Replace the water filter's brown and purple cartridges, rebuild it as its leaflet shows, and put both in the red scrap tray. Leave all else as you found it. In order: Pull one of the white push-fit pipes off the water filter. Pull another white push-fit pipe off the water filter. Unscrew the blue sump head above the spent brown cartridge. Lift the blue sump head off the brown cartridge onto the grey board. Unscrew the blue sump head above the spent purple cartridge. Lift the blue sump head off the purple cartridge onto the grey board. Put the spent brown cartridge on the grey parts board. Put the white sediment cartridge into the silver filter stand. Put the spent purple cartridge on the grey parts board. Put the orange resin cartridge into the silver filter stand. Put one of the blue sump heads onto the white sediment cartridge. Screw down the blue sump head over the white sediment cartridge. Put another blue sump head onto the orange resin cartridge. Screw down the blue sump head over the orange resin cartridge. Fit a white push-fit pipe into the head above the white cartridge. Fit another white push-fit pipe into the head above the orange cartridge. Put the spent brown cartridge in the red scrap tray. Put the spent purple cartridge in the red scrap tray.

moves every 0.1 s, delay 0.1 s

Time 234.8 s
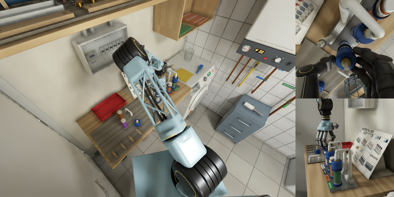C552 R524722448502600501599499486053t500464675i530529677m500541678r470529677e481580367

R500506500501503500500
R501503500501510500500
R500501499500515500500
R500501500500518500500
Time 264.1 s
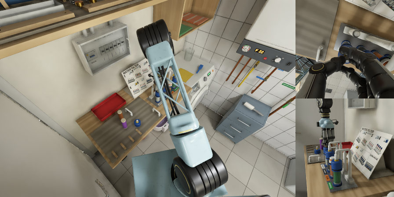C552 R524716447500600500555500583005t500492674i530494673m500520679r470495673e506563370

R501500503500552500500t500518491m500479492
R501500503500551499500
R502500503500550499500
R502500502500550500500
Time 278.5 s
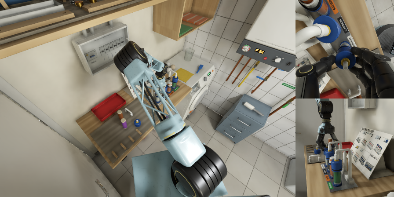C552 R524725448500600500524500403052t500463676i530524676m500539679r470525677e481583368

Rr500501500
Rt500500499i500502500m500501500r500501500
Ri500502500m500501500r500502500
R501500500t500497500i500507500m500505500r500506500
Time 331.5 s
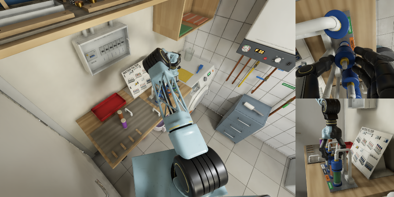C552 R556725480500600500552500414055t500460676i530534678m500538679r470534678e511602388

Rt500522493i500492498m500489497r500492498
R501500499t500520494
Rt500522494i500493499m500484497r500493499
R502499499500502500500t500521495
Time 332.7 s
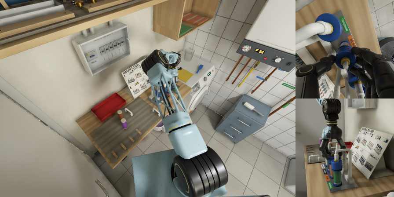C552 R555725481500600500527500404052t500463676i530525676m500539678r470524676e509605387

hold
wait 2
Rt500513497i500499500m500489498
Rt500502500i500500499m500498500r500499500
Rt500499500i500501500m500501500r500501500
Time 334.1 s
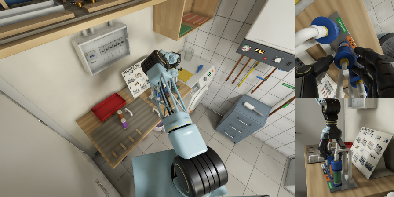C552 R556725480500600500521500402069t500454676i530539678m500546679r470539678e509605388

R500499500t500501500m500498499
R500495500m500497500
R500485500
R500473500
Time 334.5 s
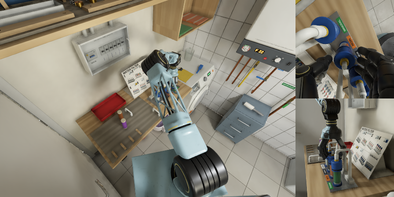C552 R556724480500600500521500402068t500454676i530543678m500545678r470543678e509603387

R500459500
R500451498500497500500e495472491
R498447495500489500500
R494455490500479500500
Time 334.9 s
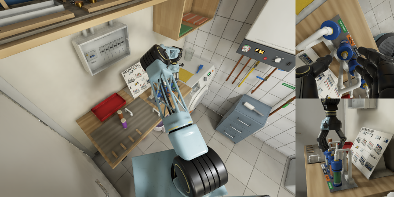C552 R556710480500600500523500403066t500454676i530543678m500544678r470543678e508595385

R492473485500468500500
R491491481499460500500
R489499480499456500500
R488500479499454500500e497477488
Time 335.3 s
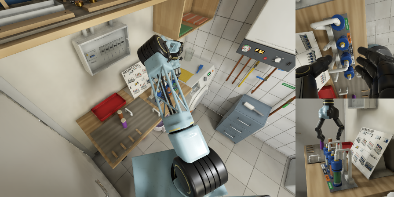C552 R553697474499600500566501424066t500454676i530543678m500544678r470543678e506578378

R489499478499454500500
R489500478499454500500
R489499479500454500500
R489500478500453500500
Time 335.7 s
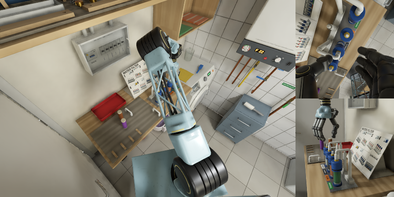C552 R548697465500600500598500480066t500454676i530543678m500544678r470543678e507568373

R488499478500452500500
R488500478499451500500e508477488
R489500477499450500500e509477488
R488500477499450500500
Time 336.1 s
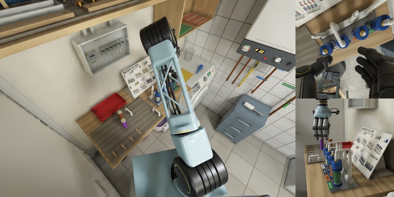C552 R544697458500600500592500538066t500454676i530543678m500544678r470543678e509560370

R488499476500450500500
R488499477500450500500
R489500477499450500500
R488502477499450500500
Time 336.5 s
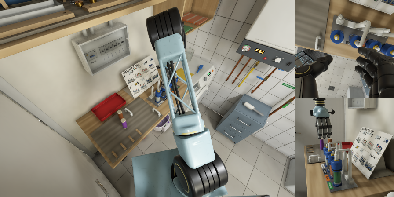C552 R538697447500600501537499593066t500454676i530543678m500544678r470543678e517549363

R488505477499451500500
R488508477499451500500
R488509477499451500500e517491495
R488511477499450501500e517492496
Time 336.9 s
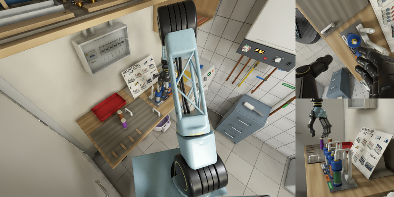C552 R534700438500600500468500595066t500454676i530543678m500544678r470543678e524544361

R488511477500451501500
R488511477500451501500
R489514477500452500500
R489519478500453500500
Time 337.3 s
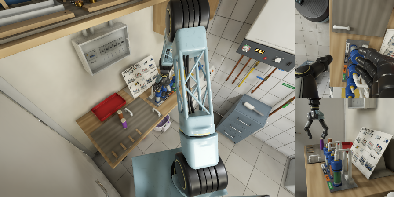C552 R529704429500600500419500559066t500454676i530543678m500544678r470543678e530542360

R489525479499454500500
R489532480499457500500
R490537481500459500500
R490538482500460501500
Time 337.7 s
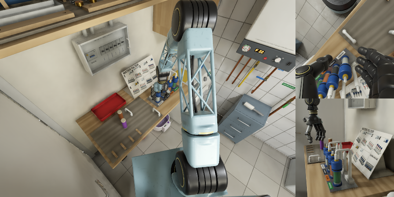C552 R525713421500600500400500498066t500454676i530543678m500544678r470543678e535545363

R491537482500461501500
R491536483500464501500
R492531485500470500500
R494523488500477500500
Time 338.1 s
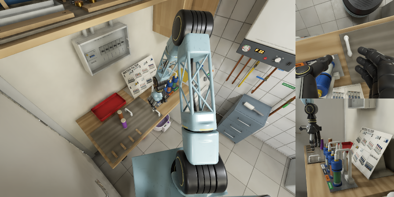C552 R520731413500600499419499441066t500454676i530543678m500544678r470543678e538556372

R497513493501486500500
hold
R500501499500499500500
hold
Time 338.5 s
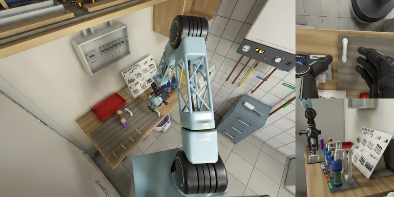C552 R519735411500600500430500428066t500454676i530543678m500544678r470543678e537558373

R500500500
R501502500t500502500i500498500m500498500r500498500
R500514500t500505500i500495500m500495500r500495500
R500527500t500508500i500491500m500491500r500491500
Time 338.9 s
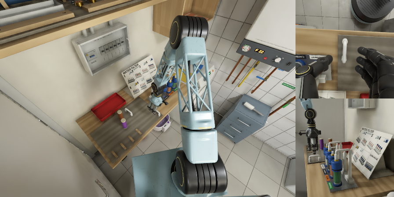C552 R519736411500600500430500428065t500455676i530542678m500543678r470542678e537558374

R500530500t500511500i500489500m500489500r500489500
R500523500t500512500i500494500m500489500r500494500
R500511499t500505500i500495500m500495500r500495500
R500504500t500505500i500496500m500496500r500496500
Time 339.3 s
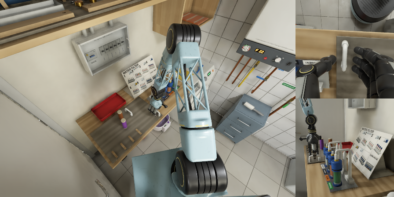C552 R519747410500600499430500428042t500466676i530533678m500531678r470532678e535567379

Ri500497500r500498500
R500500500t500508498i500495499m500495499r500496499
Rt500501500i500499500m500499500r500499500
Rt500502500i500497500m500497500r500497500
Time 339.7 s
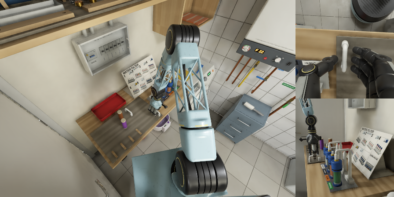C552 R519747411500600500430500428032t500471675i530528678m500527678r470528678e534568379

Rt500503501i500496500m500495500r500496500
Ri500495500r500495500
Rt500504500i500495500m500495500r500496500
Rt500505500i500495500m500495500r500496500
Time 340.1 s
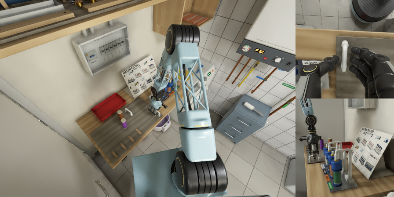C552 R519747411500600500430500428026t500473676i530524678m500523678r470524678e534568379

Rt500505500i500495500m500495500r500496500
Rt500504500i500495500m500495500r500496500
Rt500505500i500495500m500495500r500496500
Rt500505500i500495500m500495500r500496500
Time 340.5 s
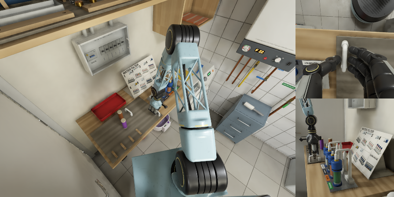C552 R519747411500600500430500428014t500479676i530517678m500516678r470519678e534568379

Ri500495500m500495500r500496500
Rt500501500i500495500m500498500r500496500
Rt500499500i500498500m500500499r500496500
Ri500501500r500495500
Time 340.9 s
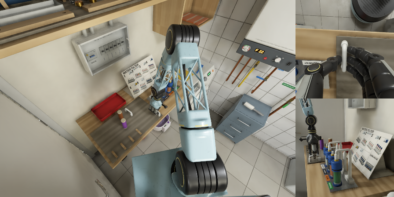C552 R519747411500600500430500428010t500481676i530513678m500514679r470515678e534568379

R500499501t500503499i500499499m500498499r500500499
R501496501t500507498i500497499m500496500
R501493501t500510497i500495498m500495499r500499499
R500489500r500497499
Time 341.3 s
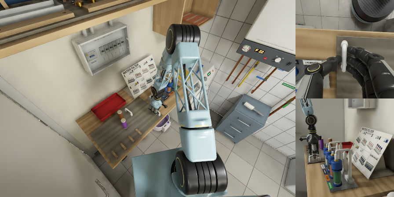C552 R520746411500600500430500428009t500481676i530513678m500513678r470515678e535567379

R499486500t500507497i500496499m500495498r500496499e501488493
R499487500m500494498e500489494
R500493499e500494497
Re501498499
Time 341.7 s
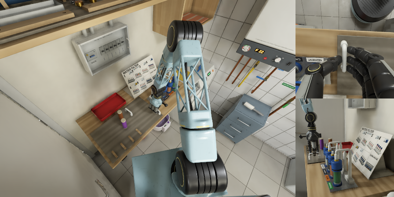C552 R519741411500600500430500428008t500482676i530513678m500513678r470515678e535563377

hold
hold
R500483504
R500466508
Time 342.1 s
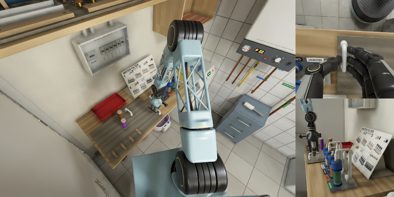C552 R519741411500600500430500428008t500482675i530513678m500513678r470515678e535563376

R499451515
R500447518499500501500
R499445523e520471478
R500446524498501501500
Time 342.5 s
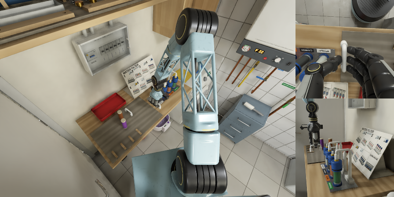C552 R519719418499600500430499428008t500482675i530513678m500513678r470515678e543549367

R498448529
R498454535498501500500
R498467545498501500500
R497481554498501501500
